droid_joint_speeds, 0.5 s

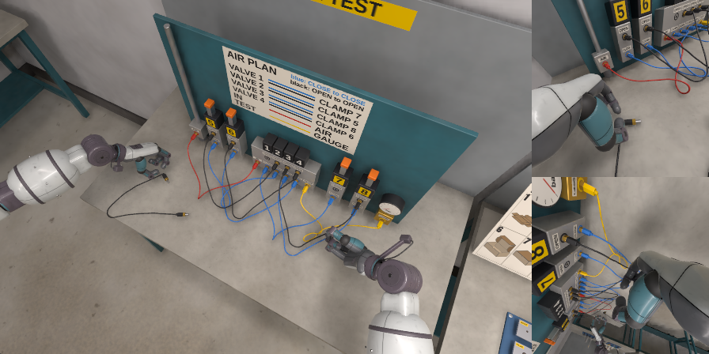R joints 90 57 -52 84 116 -71 118, 826 -262 975, 20 98 -3, 0 -3 -100, 8, tips 24 38 133, 26 78 135, 9 54 93. L joints 94 66 -70 89 90 -44 11, 808 395 831, -4 -31 -95, -98 20 -2, 3, tips 24 -40 131, 27 -73 133, 9 -54 91. Torso joints 375. Base. Camera 467 -288 1949, 40 25 -88, 48 -87 -3

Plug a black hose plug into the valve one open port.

[0.00, 0.00, 0.00, 0.00, 0.00, 0.00, 0.00, 0.93, 0.000, 0.000, 0.000, 0.000, 0.000, 0.000, 0.000, 0.000, 0.000, -0.06, -0.01, -0.03, 0.02, -0.01, 0.09, 0.00, 0.93, 0.000, -0.003, -0.001, 0.000, 0.000, 0.000, 0.000, -0.002, 0.001, 0.000, 0.000, 0.000, 0.000]
